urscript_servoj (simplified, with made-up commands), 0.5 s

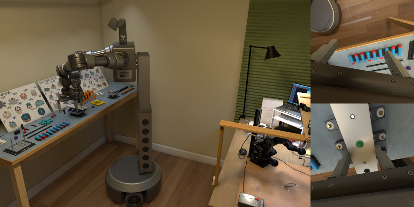R joints 83 -5 -113 85 -67 -5 32, 454 18 86, 1 0 -100, -52 -86 0, 57. L joints 106 52 -124 116 -67 0 93, 450 371 203, 0 0 -100, 85 53 0, 110. Torso joints 888. Base. Camera -3 2101 900, -9 -93 -36, -100 10 0
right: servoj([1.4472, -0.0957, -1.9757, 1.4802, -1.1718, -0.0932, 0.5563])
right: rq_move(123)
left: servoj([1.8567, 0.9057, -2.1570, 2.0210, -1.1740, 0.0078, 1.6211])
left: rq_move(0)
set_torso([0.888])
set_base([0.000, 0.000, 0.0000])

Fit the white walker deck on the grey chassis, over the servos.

right: servoj([1.4344, -0.0985, -1.9837, 1.4644, -1.1628, -0.0992, 0.5452])
right: rq_move(146)
set_base([0.000, 0.000, 0.0003])
